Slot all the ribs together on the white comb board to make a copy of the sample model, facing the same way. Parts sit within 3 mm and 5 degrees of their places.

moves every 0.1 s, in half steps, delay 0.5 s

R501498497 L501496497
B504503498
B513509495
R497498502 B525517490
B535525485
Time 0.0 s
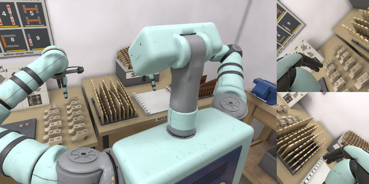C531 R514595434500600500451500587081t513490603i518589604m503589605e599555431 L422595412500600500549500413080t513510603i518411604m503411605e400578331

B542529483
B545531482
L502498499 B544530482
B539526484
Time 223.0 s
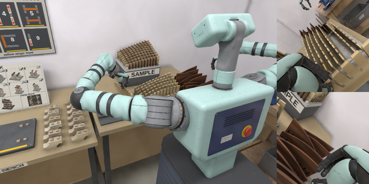C531 R630609520501600500460500592014t512526604i517552605m503552605e691559445 L483624477504600502416505446001t513469605i518455606m503455606e447593395

L529484502499482498500
L532484503502478499500
L535482505502476499500
L538482506499476498500
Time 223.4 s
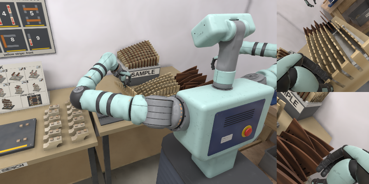C531 R630609520501600500460500592014t512526604i517552605m503552605e691559445 L487622478504600502421505439001t513469605i518455606m503455606e447592395

L541482504499474498500
L543480503502470499500
L544480505502470499500
L545480506499470498500
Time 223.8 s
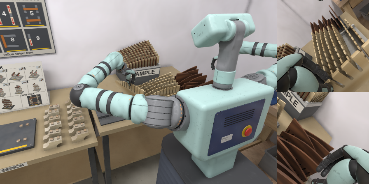C531 R630609520501600500460500592014t512526604i517552605m503552605e691559445 L493620479504600503431505428001t513469605i518455606m503455606e447590395

L543480507499470498500
L542480506500470500500
L544482505500470500500
L544484505501472497500
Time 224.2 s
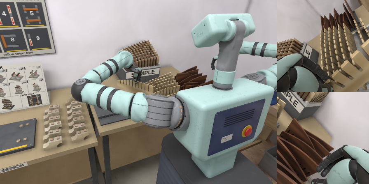C531 R630609520501600500460500592014t512526604i517552605m503552605e691559445 L503616481504600504448505415001t513469605i518455606m503455605e448586398

L544486505501472497500
L544486505499470498500
L545484506500470500500
L545484506500470500500
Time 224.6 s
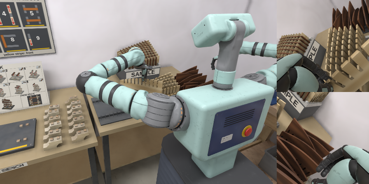C531 R630609520501600500460500592014t512526604i517552605m503552605e691559445 L512613483504600504469505405001t513469605i518455606m503455605e452580405

L545486506499470498500
L542488506501470497500
L544488505502470499500m500503499
L545488502500472500500
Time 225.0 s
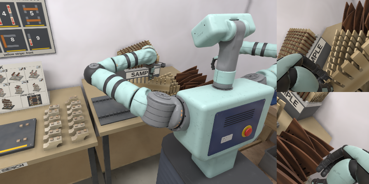C531 R630609520501600500460500592014t512526604i517552605m503552605e691559445 L522610485504600504491505400001t513469605i518455606m503455605e458575413

L540490502500474500500
L536494502500474500500
L532498503499478498500
L529500502501480497500
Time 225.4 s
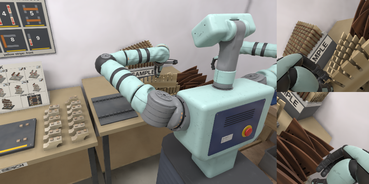C531 R630609520501600500460500592014t512526604i517552605m503552605e691559445 L532608487504600505514505401001t513469605i518455606m503455605e467568423

L523508500502482499500
L519518501500486500500
L513524499500492500500
L506526499500496500500
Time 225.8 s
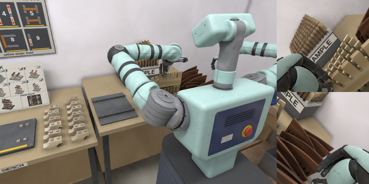C531 R630609520501600500460500592014t512526604i517552605m503552605e691559445 L541607488503600505534504406001t513469605i518455606m503454606e479561430

L502522496
L500516496502498499500
L498510497
L499504498
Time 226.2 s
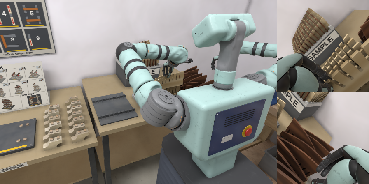C531 R630609520501600500460500592014t512526604i517552605m503552605e691559445 L547611489503600505545504411001t513469605i518455606m503454606e488558434

hold
hold
hold
hold
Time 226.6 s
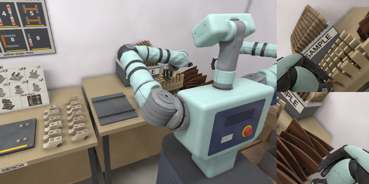C531 R630609520501600500460500592014t512526604i517552605m503552605e691559445 L547616489503600506547504412001t512469605i518455606m503454606e489561435

hold
hold
hold
L497496495
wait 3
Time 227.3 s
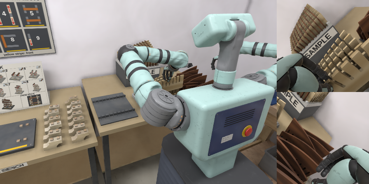C531 R630609520501600500460500592014t512526604i517552605m503552605e691559445 L547616489503600506547504412001t512469605i518455606m503454606e489561436

L499502498
L501506497t501490497
L500508496501498502500
L499512494
L500516496503500501500
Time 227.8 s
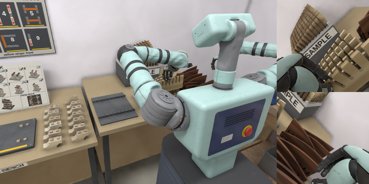C531 R630609520501600500460500592014t512526604i517552605m503552605e691559445 L547616489503600506547504412001t512469605i518455606m503454606e489561435

L500520496
L500524496
L499526498500498500500
L497522499
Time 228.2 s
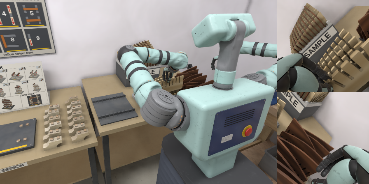C531 R630609520501600500460500592014t512526604i517552605m503552605e691559445 L547618489503600506548504412001t512469605i518455606m503454606e489562436

L499518498
L499514498
L499512498
L498506497
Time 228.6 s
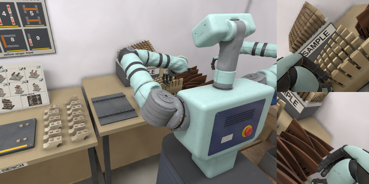C531 R630609520501600500460500592014t512526604i517552605m503552605e691559445 L547623489502600507548505412001t512469605i518455606m503454606e490565437

L498502497
hold
hold
hold
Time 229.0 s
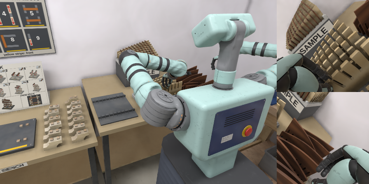C531 R630609520501600500460500592014t512526604i517552605m503552605e691559445 L547628489502600507549505413001t512469605i518455606m503454606e490568438

L500498496
hold
L500498496503500501500
L501498495
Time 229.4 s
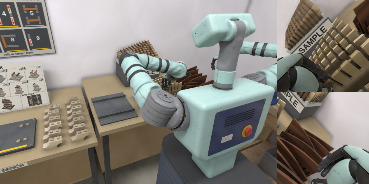C531 R630609520501600500460500592014t512526604i517552605m503552605e691559445 L547630489502600507548505413001t512469605i518455606m503454606e490569438

hold
hold
L499498498
L499502498
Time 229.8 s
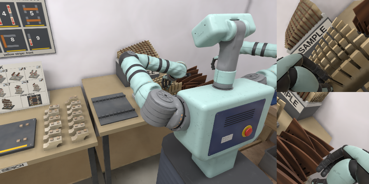C531 R630609520501600500460500592014t512526604i517552605m503552605e691559445 L547630489502600507548506413001t512469605i518455606m503454606e490569438

L498504497
L498504497
L501502497
L501502497
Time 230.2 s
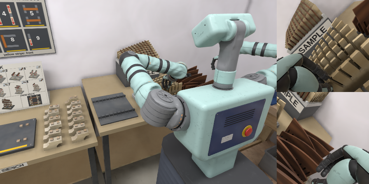C531 R630609520501600500460500592014t512526604i517552605m503552605e691559445 L547630489502600508548506413001t512469605i518455606m503454606e490569438

L498502497
L498504497
L498504497
L498502497
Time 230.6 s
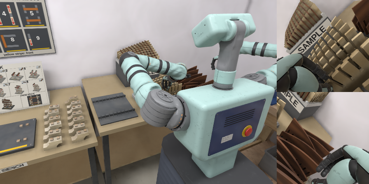C531 R630609520501600500460500592014t512526604i517552605m503552605e691559445 L547632489502600508548506413001t512469605i518455606m503454606e490570438

L498500497
hold
hold
hold
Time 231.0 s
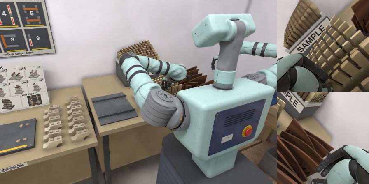C531 R630609520501600500460500592014t512526604i517552605m503552605e691559445 L547633489502600508548506413001t512469605i518455606m503454606e491571438

hold
L499494498
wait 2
L501498497
L501500497501500502500
L501500497499500503500
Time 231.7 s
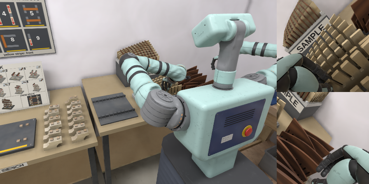C531 R630609520501600500460500592014t512526604i517552605m503552605e691559445 L547634489502600508548506413001t512469605i518455606m503454606e490571438

L501500497
L501500497499500503500
L501500497
L501500497
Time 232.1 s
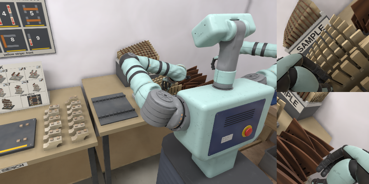C531 R630609520501600500460500592014t512526604i517552605m503552605e691559445 L547634489502600508548506413001t512469605i518455606m503454606e491571438

L501500497499500503500
L502500499
L502500499499500503500
L501500497
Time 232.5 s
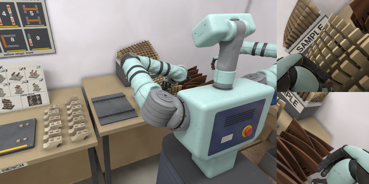C531 R630609520501600500460500592014t512526604i517552605m503552605e691559445 L548635489499600508548507413001t512469605i518455606m503454606e492572439

L501500497498500501500
L501498497499500503500
L502498499
L502500499
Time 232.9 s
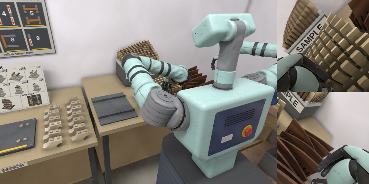C531 R630609520501600500460500592014t512526604i517552605m503552605e691559445 L548636489498600507548507413001t512469605i518455606m503454606e493572439

L501500497498500501500
L501498497
hold
hold
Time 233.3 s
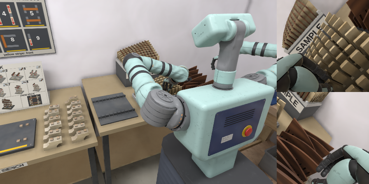C531 R630609520501600500460500592014t512526604i517552605m503552605e691559445 L548636489496600506548507413001t512469605i518455606m503454606e494572440

hold
L498496497
L495496496
L493496495
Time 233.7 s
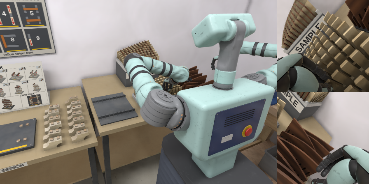C531 R630609520501600500460500592014t512526604i517552605m503552605e691559445 L549637489496600505548507413001t512469605i518455606m503454606e495572440

hold
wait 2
L498498497
L498500497501500502500
L499500498499500503500
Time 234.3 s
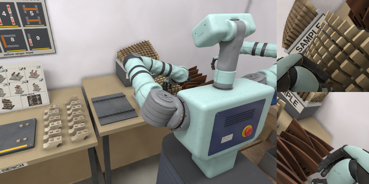C531 R630609520501600500460500592014t512526604i517552605m503552605e691559445 L548636489496600505548507413001t512469605i518455606m503454606e495572440

L502500499
hold
hold
hold
Lt501495498i499503499m500502499
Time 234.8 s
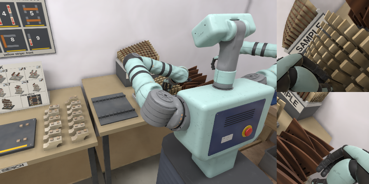C531 R630609520501600500460500592014t512526604i517552605m503552605e691559445 L548637489495600505548507413001t512469605i518455606m503454606e495572440

Lt499500500i500501500m500501500
Lt500501500i500499500m500499500
Lt500501500i500498500m500498500
Lt500502500i500497500m500497500
Lt500502500i500497500m500496500
Lt500504500i500495500m500493500
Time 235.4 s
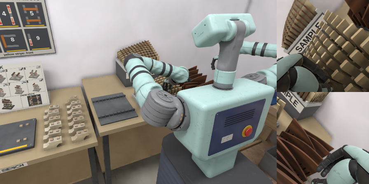C531 R630609520501600500460500592014t512526604i517552605m503552605e691559445 L548637489494600505548507413001t512469605i518455606m503454606e495572440

Lt501501500
Lm501493500
Lm501493501
L497496499i500500499m501493501
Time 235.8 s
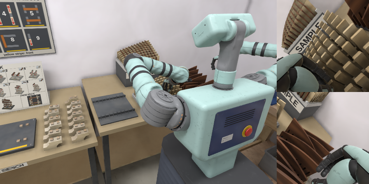C531 R630609520501600500460500592014t512526604i517552605m503552605e691559445 L548637489494600505548507413006t512471605i518453606m503453606e495572440

L496494500m500492502
L497492499
L498490497
L498490497m499496502
L498490497m499498502
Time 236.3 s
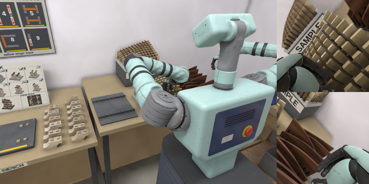C531 R630609520501600500460500592014t512526604i517552605m503552605e691559445 L548637489494600505548507413010t513473605i518448606m504451604e495572440

L498492497m499500501
L501494497m500502500
Lm500504499
Lm500504499
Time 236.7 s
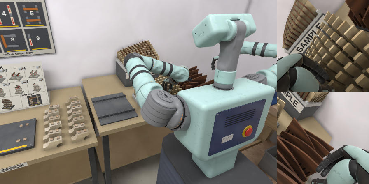C531 R630609520501600500460500592014t512526604i517552605m503552605e691559445 L548636489494600505548507413013t513473605i518449605m504445605e495571440

Lm500503499
L498492497
L498486497
L497478495
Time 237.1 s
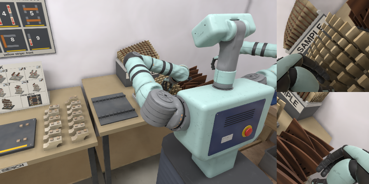C531 R630609520501600500460500592014t512526604i517552605m503552605e691559445 L548635489494600505548507413014t513473605i518449605m503444606e495571440

L497468495
L488462491
L475458484
L457462476499502498500
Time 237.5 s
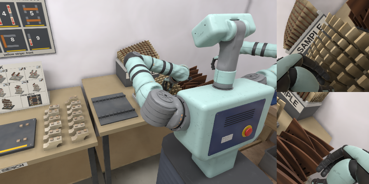C531 R630609520501600500460500592014t512526604i517552605m503552605e691559445 L548634489494600505548507413012t513473605i518449605m503448605e495570440

L437470471
L426474467499502498500e425494458
L418472462497502499500
L413474457497502499500
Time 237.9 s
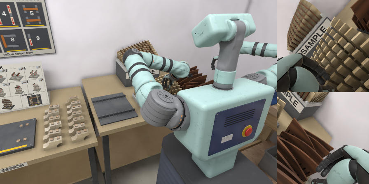C531 R630609520501600500460500592014t512526604i517552605m503552605e691559445 L547629488494600505548507412012t513473605i518449605m503448605e494566439

L412476458496504498500
L411476461
L413474460497502499500
L414472459497502499500
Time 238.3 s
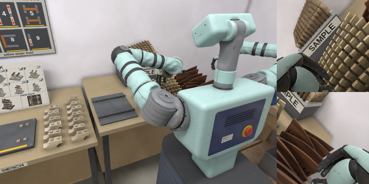C531 R630609520501600500460500592014t512526604i517552605m503552605e691558445 L535622483496600505546506412012t513473605i518449605m503448605e480562431

L412472458497502499500
L414474459497504499500
L418476462497504499500
L427478466497502499500
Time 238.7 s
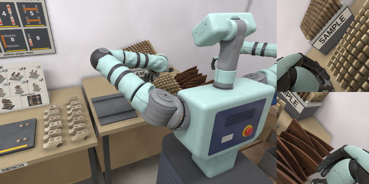C531 R630609520501600500460500592014t512526604i517552605m503552605e691558445 L515617474498600504544504411012t513473605i518449605m503448605e462561415

L439482470
L451484475499500498500
L460486479499502498500
L470486485
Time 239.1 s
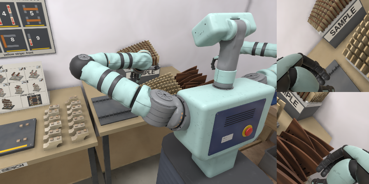C531 R630609520501600500460500592014t512526604i517552605m503552605e691558445 L497611465499600502542503409012t513473605i518449605m503448605e450560394

L478490490
L486494492
hold
L499496498
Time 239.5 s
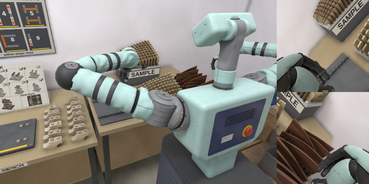C531 R630609520501600500460500592014t512526604i517552605m503552605e691558445 L483607459500600501541501409012t513473605i518449605m503448605e446560377

hold
hold
hold
L501498497
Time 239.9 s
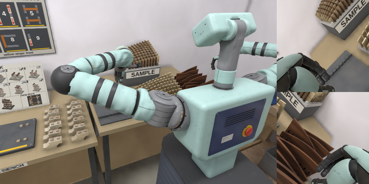C531 R630609520501600500460500592014t512526604i517552605m503552605e691558445 L477606457500600501540501408012t513473605i518449605m503448605e446560371

L502498499
hold
L501498497
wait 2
R501490497t500501500i500499500
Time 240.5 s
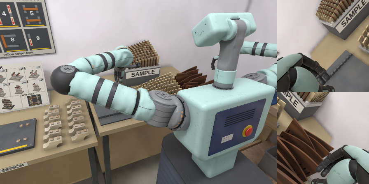C531 R630609520501600500460500592014t512526604i517552605m503552605e691558445 L477605457500600501540501408012t513473605i518449605m503448605e446560371

R501484497m500499500
R499474498
R497466502
R488464511
R482470524
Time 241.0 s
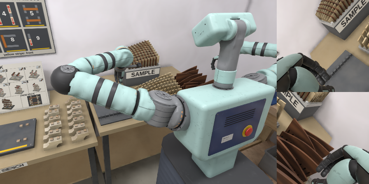C531 R630609520501600500460500592014t512526604i517552605m503552605e691558445 L477606457500600501540501408012t513473605i518449605m503448605e446560372

R471492537503502501500
R462514550
R457528557503502501500
R452534562
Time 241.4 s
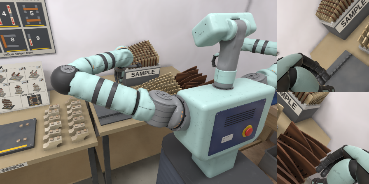C531 R630603520501600500460500592012t512527604i517551605m503552605e690558445 L477606457500600501540501408012t513473605i518449605m503448605e446560372

R451534563503502501500
R448532562504504500500
R450534561
R451536560504502502500
